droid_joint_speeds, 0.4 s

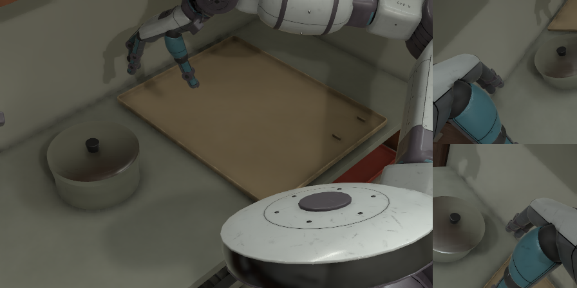R joints 7 108 45 109 94 -64 26, 705 -424 242, 1 1 -100, 99 14 1, 119, tips 21 -13 152, 30 129 154, 6 130 155. L joints 117 24 -46 92 71 -94 12, 806 6 264, 0 0 -100, -71 70 0, 119, tips 21 14 152, 30 -130 154, 6 -130 154. Torso joints 283. Base. Camera 23 497 1047, 38 -64 -66, -86 -51 0

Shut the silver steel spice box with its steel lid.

[0.02, -0.03, 0.00, -0.01, 0.00, -0.02, -0.03, 0.00, 0.000, 0.000, 0.000, 0.000, 0.000, 0.000, 0.000, 0.000, 0.000, 0.00, 0.00, 0.00, 0.00, 0.00, 0.00, 0.00, 0.00, 0.000, 0.000, 0.000, 0.000, 0.000, 0.000, 0.000, 0.000, 0.000, 0.000, 0.000, 0.000, 0.000]
